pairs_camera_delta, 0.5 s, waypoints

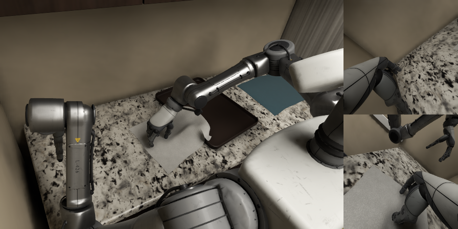R -51 101 1018, -14 72 68, -77 35 -54, 38, tips 12 10 134, 17 82 135, 7 47 80, -11 43 71. L -345 83 795, -11 75 66, 51 61 -61, 104, tips 9 10 133, 25 -112 135, 7 -113 135, -11 -113 131. Camera 766, 11 -75 -66

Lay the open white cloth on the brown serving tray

R: position x=-44 y=+28 z=-24 rotation rx=-0.3 ry=-0.1 rz=-0.2 grip=-16 thumb thumb_x=+1 thumb_y=+5 thumb_z=+0 index index_x=+0 index_y=+0 index_z=+0 middle middle_x=+0 middle_y=+0 middle_z=-1 ring ring_x=+0 ring_y=+0 ring_z=+0 | L: position x=-2 y=+0 z=+1
